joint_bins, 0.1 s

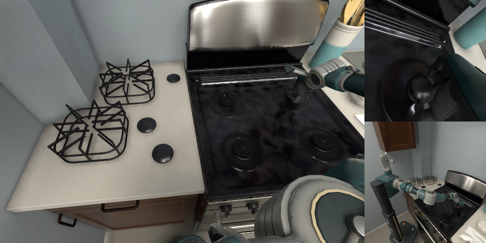R joints 89 100 -112 74 69 -37 46, 347 -741 15, 0 0 -100, 57 -82 0, 36, tips 15 12 113, 16 82 114, 6 43 71, -10 41 61, -22 40 56. Torso joints 753. Base. Head -31 52. Camera 116 -46 553, 53 -31 -79, -51 -86 0

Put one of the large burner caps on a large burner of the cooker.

129 131 135 134 125 121 126 102 128 128 129 128 128 129 128 128 128 128 128 128 128 128 128 128 128 128 128 128 128
